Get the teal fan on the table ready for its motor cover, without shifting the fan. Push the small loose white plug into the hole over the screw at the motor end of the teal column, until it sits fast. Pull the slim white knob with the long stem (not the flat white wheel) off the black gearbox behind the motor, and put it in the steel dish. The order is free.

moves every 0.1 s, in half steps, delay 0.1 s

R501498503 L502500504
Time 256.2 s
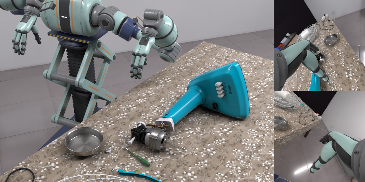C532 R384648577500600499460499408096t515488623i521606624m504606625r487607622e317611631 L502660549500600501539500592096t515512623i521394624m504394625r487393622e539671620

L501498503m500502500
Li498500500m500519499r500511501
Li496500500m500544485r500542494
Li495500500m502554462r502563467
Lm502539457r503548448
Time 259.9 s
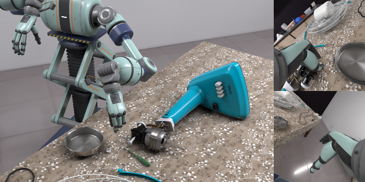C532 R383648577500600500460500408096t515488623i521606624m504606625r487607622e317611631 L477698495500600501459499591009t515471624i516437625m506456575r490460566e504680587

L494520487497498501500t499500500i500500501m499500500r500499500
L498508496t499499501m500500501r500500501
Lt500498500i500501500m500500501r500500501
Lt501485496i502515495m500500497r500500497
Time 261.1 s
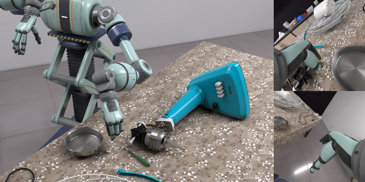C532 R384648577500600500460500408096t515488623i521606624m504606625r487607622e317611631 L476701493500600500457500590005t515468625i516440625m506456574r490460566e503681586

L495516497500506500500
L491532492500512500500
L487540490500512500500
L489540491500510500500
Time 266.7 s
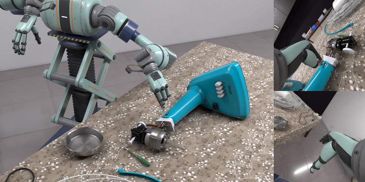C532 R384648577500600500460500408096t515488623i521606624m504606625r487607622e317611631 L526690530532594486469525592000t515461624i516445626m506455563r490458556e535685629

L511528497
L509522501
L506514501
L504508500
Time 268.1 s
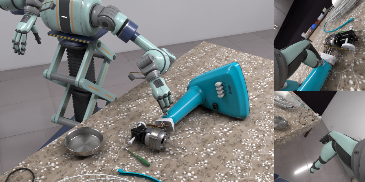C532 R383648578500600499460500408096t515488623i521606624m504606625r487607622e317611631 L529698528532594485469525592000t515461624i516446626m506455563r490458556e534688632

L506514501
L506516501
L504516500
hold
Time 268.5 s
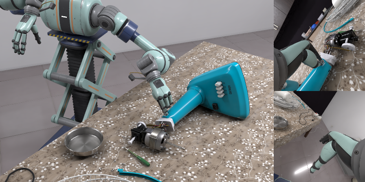C532 R383648578500600499460499408096t515488623i521606624m504606625r487607622e317611631 L529698528532594485469526591000t515462624i516446626m506455563r490458556e534689632

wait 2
L503508502
L501502503
L501498503
L500496504
L498494503
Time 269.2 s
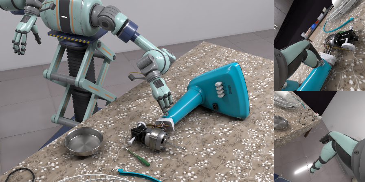C532 R384648577500600500460500408096t515488623i521606624m504606625r487607622e317611631 L529698528532594486469525592000t515462624i516446626m506455563r490458556e534688632

hold
hold
Lt504503500i500498500m499501501r500499499
Lt505502499m500500502
Lt505502499m500500502
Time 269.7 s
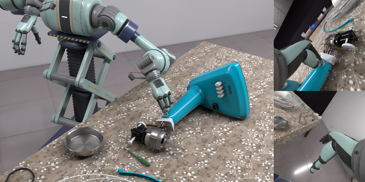C532 R384648577500600500460500408096t515488623i521606624m504606625r487607622e317611631 L528697528532594486469525592000t518463624i517445625m506456564r490457556e534688632

Lt504504500m500500502
Lt501507501i501498500m499500502
Lt499507501m499500502
Lt498507501i501498500m500500502
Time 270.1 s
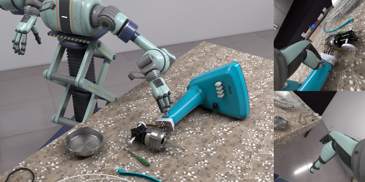C532 R384648577500600500460500408096t515488623i521606624m504606625r487607622e317611631 L528697528532594486469525592005t521469624i517443625m505455567r490457556e534688632

Lt498506500i501498500m500500502
Lt499504500i501498500m500500502
Li501498500m500500502
Li501498500m500500502
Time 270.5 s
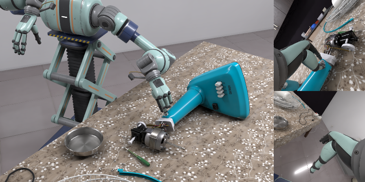C532 R384648577500600500460500408096t515488623i521606624m504606625r487607622e317611631 L528697528532594486469525592012t519475624i519440625m505455570r490457556e534688632

Li501498500m500500502
L500494504i502494500m500499507
L493476508501502503500t500499500i502494500
L486456508i501495500m500498507
L476448502501496503500m500497507
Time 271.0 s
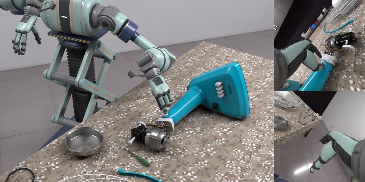C532 R384648577500600500460500408096t515488623i521606624m504606625r487607622e317611631 L527693529530594486469524592015t519474624i521434625m505454578r490457556e535687630

L470454492501492505500m500497507e508448440
L464470474503488511500m500496507e512430433
L464488462503484514500m500496507e503428425
L465496461503480514500m500495507e490440424
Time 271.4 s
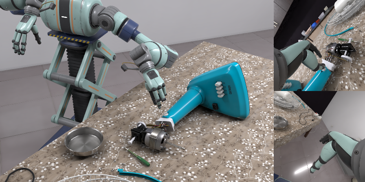C532 R384648577500600500460500408096t515488623i521606624m504606625r487607622e317611631 L519686523525596490459520589018t519474624i521433625m505450587r490457556e536676619

L467498462502480513500m499495507e480450425
L470496461503480511500m500494507e470464426
L471496459502480513500m500494506e452494425
L469496458500482512500m500493506
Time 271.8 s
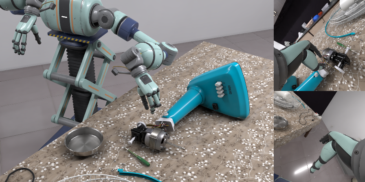C532 R384648577500600499460499408096t515488623i521606624m504606625r487607622e317611631 L512686514518598496444514582021t519474624i521433625m505442597r490457556e532668605

L462500454501480514500m500493506
L451498441501474517500m500492505
L442498430502470520500m500492505
L447512440502476515500m500491505
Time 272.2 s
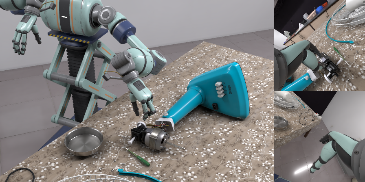C532 R384648577500600499460499408096t515488623i521606624m504606625r487607622e317611631 L501686501506600501428504569026t519474624i521433625m505433604r490457556e513673589

L464534462501484510500m500493504
L486546485499492506500m500495504
L498544499m500497503
L502528504m500497503
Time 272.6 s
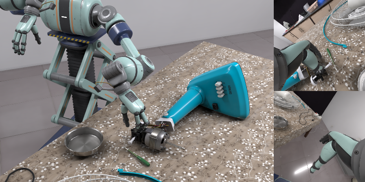C532 R384648577500600500460500408096t515488623i521606624m504606625r487607622e317611631 L496694496501600502423500564030t519474624i521433625m505425610r490457556e505675585

L501510503500500500500m500497503
Lm499497503
Lm499498503
Lm500498502
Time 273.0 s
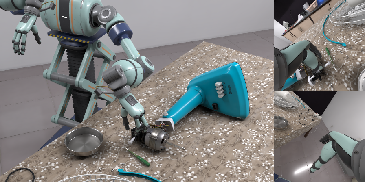C532 R383648577500600500460500408096t515488623i521606624m504606625r487607622e317611631 L496696496501600502423500564032t519474624i521433625m504421614r490457556e505676585

L501516505m500498502
L500536504m500498502
L498546503501498498500m500498502
L501542503m500498502
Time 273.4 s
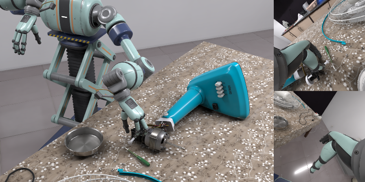C532 R384648577500600500460500408096t515488623i521606624m504606625r487607622e317611631 L496702496502600503423500563033t519474624i521433625m504418616r490457556e505679587

L500534504500498500500m500498502
L500522504500496500500m500498502
L500512504500496500500m500498502
L502506504500496500500m500498502
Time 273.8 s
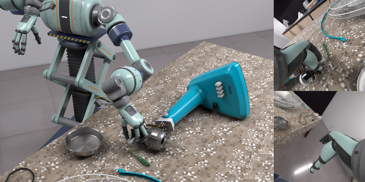C532 R384648577500600500460500408096t515488623i521606624m504606625r487607622e317611631 L495708496502600503421500562035t519474624i521433625m504416619r490457556e504681587

L502504504500496500500m500498502
Lm500497502
L501502503499496502500m500497502
Lm500497501
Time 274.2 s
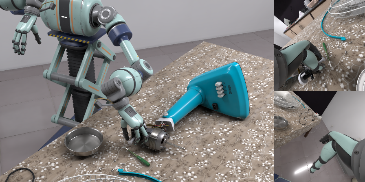C532 R384648577500600500460500408096t515488623i521606624m504606625r487607622e317611631 L495709496502600503420500559037t519474624i521433625m504412622r490457556e504681587

L501500505500498500500m500497501
Lm500497501
hold
Lm500498501
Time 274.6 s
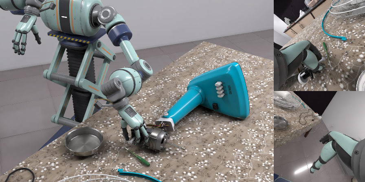C532 R384648577500600500460500408096t515488623i521606624m504606625r487607622e317611631 L495709496502600503419500559038t519474624i521433625m504409623r490457556e503681587

Lt500496500i500504500m500498501
Lt499491500i501504500m500498501
Lt500491500i501504500m500498501
Lt500492500i500504500m500498501
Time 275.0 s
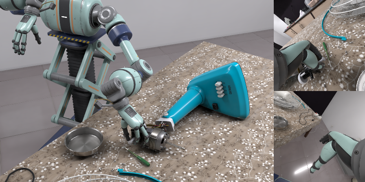C532 R384648577500600500460500408096t515488623i521606624m504606625r487607622e317611631 L495709496502600503419500559030t519467625i522437625m504406624r490457556e503681587

Li500504500
Lt500494499i500504500
Lt500491498i500504500
Lt500491497
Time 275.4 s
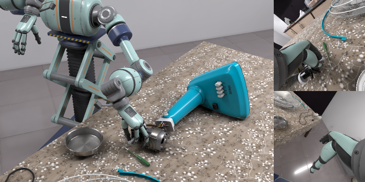C532 R384648577500600500460500408096t515488623i521606624m504606625r487607622e317611631 L495709496502600503419500559026t519464625i522440626m504404625r490457556e503681587

Lt499492498i499504500
Lt499493498i499505499
hold
Lt501495498
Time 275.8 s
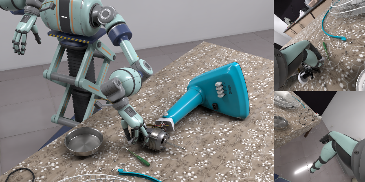C532 R384648577500600500460500408096t515488623i521606624m504606625r487607622e317611631 L495709496502600503419500559025t519463625i521442626m504404625r490457556e503681587

hold
hold
L502500501500496500500
L500500500498490499500
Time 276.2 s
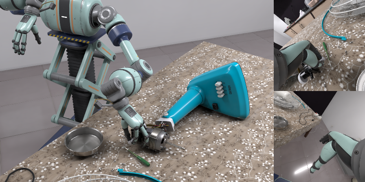C532 R384648577500600500460500408096t515488623i521606624m504606625r487607622e317611631 L495709496502600503418500558025t519464625i521442626m504404625r490457556e503681587

L499498497498486499500
L498498496500484500500
L498500496500482500500
L497498493497480501500
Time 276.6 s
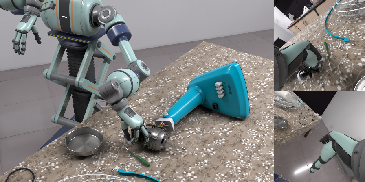C532 R384648578500600499460499408096t515488623i521606624m504606625r487607622e317611631 L495709496502600504412500548025t517464625i521444626m504404625r490457556e499681584

L498500492497480501500t503496499
L498500492498482499500t505493498m498499500
L496498495500482500500t507491497m496497500
L498498499500484500500t506489496m496497500
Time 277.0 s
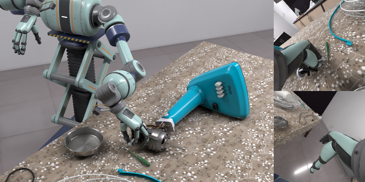C532 R384648577500600500460500408096t515488623i521606624m504606625r487607622e317611631 L494709493502600503406501535023t521461624i521442626m504404625r490457556e494679581

L499498502500490500500t503488496m497497500
L501498505t500490497m499497500
hold
hold
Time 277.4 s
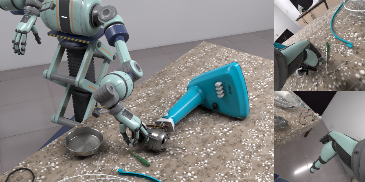C532 R384648577500600500460500408096t515488623i521606624m504606625r487607622e317611631 L494709493502600503405501532020t523456623i521439627m503403626r490457556e492678580

L496482502498504499500t495507502m501502500
L488464500497510501500t492510502m502503499
L473446498499516502500t492509501e481474482
L456442499499522502500t495505500m501500500e478472478
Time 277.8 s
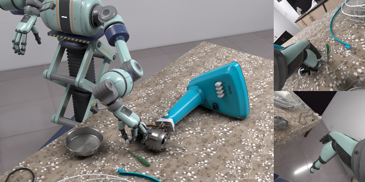C532 R384648577500600500460500408096t515488623i521606624m504606625r487607622e317611631 L491702492502600502408501538025t516465625i521445625m505405625r490457556e492676579

L429458506499526502500t501499500m500499500
L406482516499528502500t504496500
L395498524499530502500t504496500
L394500525499530502500
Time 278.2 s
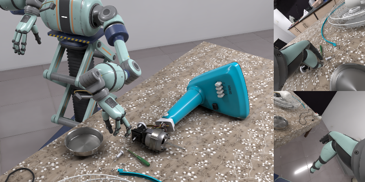C532 R384648577500600500460500408096t515488623i521606624m504606625r487607622e317611631 L472697494502600501418501557023t518463624i521445625m505404625r490457556e489678579

L394502525499530502500t501499500
L399506521499528502500
L423522517499520502500e460512497
L448540513499512502500
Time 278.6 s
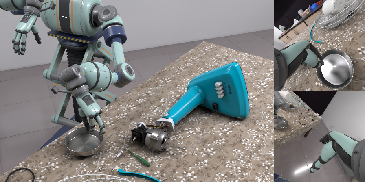C532 R383648577500600500460500408096t515488623i521606624m504606625r487607622e317611631 L451699498501600500430501572023t518462624i521445625m505404625r490457556e482682579

L472552509499506502500
L485556505
L495544504
L498530503
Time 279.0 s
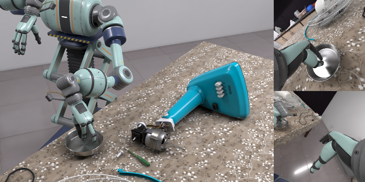C532 R384648577500600500460500408096t515488623i521606624m504606625r487607622e317611631 L447711499501600500432501573022t518462624i521445625m505404625r490457556e481687582

L501514503
hold
hold
L506474501t496503500i497498500m499524494r500502508
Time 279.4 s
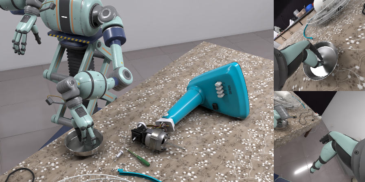C532 R384648577500600500460500408096t515488623i521606624m504606625r487607622e317611631 L447713499501600499432501573022t518462624i521445625m505404625r490457556e480688582

L512450500t496507500i495493500m501551461
L521434496t497506500m502545455
L533434492r500501504
L557454483t500501500
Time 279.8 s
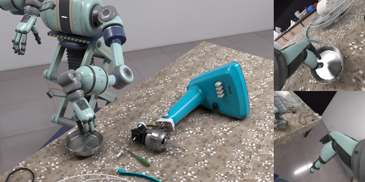C532 R384648577500600500460500408096t515488623i521606624m504606625r487607622e317611631 L451700498501600499432501573006t515468624i516439625m506456581r490459564e482683580

L579480477e527474493
L592496475m500501498e533478499
L594502475m500501498e528482500
L592504475m500501498e522482499
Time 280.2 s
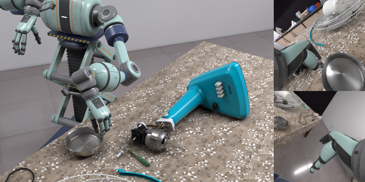C532 R384648577500600500460500408096t515488623i521606624m504606625r487607622e317611631 L469698492500600500432501573006t515469624i516438625m506457578r490460566e492679580

L586504477m500500498
L567500482
L546500490
L523500497m500500499
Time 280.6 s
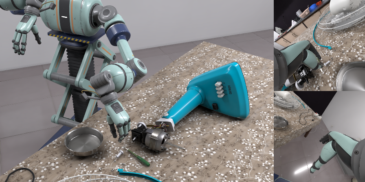C532 R384648577500600500460500408096t515488623i521606624m504606625r487607622e317611631 L484699487500600500432500573006t515469624i516438625m506457576r490460566e497676581

hold
Lm500500499
Lm500499499
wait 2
L501516503500492500500
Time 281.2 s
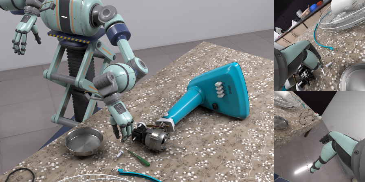C532 R384648577500600500460500408096t515488623i521606624m504606625r487607622e317611631 L485699487500600499432501573006t515469624i516438625m506456575r490460566e498676581

L500536500500482500500
L498546499500478500500
L498546499500478500500
L498542499500480500500
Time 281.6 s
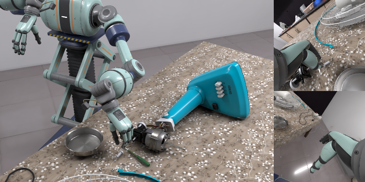C532 R384648577500600500460500408096t515488623i521606624m504606625r487607622e317611631 L484708486501600500422500563006t515469624i516438625m506456575r490460566e493679581

L500536500500484500500
L501526503500490500500
L500518504
L502514504
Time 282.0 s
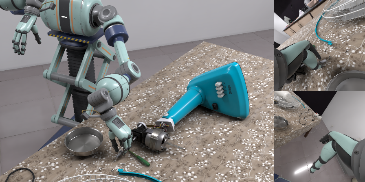C532 R384648577500600500460500408096t515488623i521606624m504606625r487607622e317611631 L484715485501600500417500556006t515469624i516438625m506456575r490460566e489680580

L502514504
hold
hold
hold
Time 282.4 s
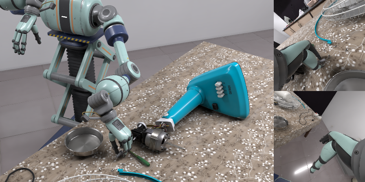C532 R384648577500600499460500408096t515488623i521606624m504606625r487607622e317611631 L484716485501600500417500556006t515468624i516438625m506456575r490460566e489680580

Lt501499500i500501500
Lt500495500i500504500
hold
Lt500495500i500505500
Lt500494500i500505500
Lt501494500i501505500
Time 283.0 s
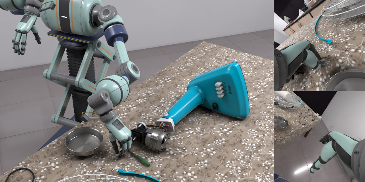C532 R383648578500600499460500408096t515488623i521606624m504606625r487607622e317611631 L484716485500600500417500556001t514465625i516443626m506456575r490460566e489680580

Lt501497499i500502499
Lt501492497i501506498m500500498r500500499
L502492504t501489496i501509497m500500497r500500497
L502476504m500500497
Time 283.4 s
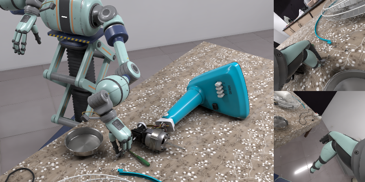C532 R384648577500600500460500408096t515488623i521606624m504606625r487607622e317611631 L484716485501600500417500556000t514463625i516444626m506456573r490460564e489680580

L502454504m500500497r500500497
L501446505i502510496m500500497r500500497
L501448505m500500497
L501460505m500500497r500500497
